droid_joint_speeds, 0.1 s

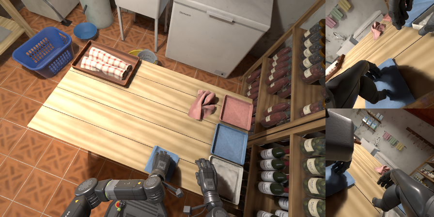R joints 84 59 -104 126 11 -49 84, 478 -154 87, 38 14 -91, 86 30 41, 40, tips 15 19 124, 21 74 126, 4 74 125, -12 75 122, -27 77 109. L joints 37 10 -53 109 3 -100 54, 445 3 18, 3 2 -100, -100 1 -3, 41, tips 15 -19 124, 21 -74 125, 4 -74 126, -13 -75 122, -28 -77 110. Torso joints 330. Base. Camera 378 65 858, 39 5 -92, 34 -93 9

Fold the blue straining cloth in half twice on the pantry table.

[-0.15, 0.11, 0.03, 0.10, -0.31, 0.09, 0.09, 0.58, 0.000, 0.000, 0.000, 0.000, 0.000, 0.000, 0.000, 0.000, 0.000, 0.000, 0.000, 0.000, 0.000, 0.000, 0.000, -0.03, 0.01, -0.01, 0.08, -0.02, -0.05, 0.01, 0.58, 0.000, 0.000, 0.010, 0.000, 0.000, 0.000, 0.000, 0.000, 0.000, 0.000, 0.000, 0.000, 0.000, 0.000, 0.000, 0.000, 0.000, 0.000, 0.00]
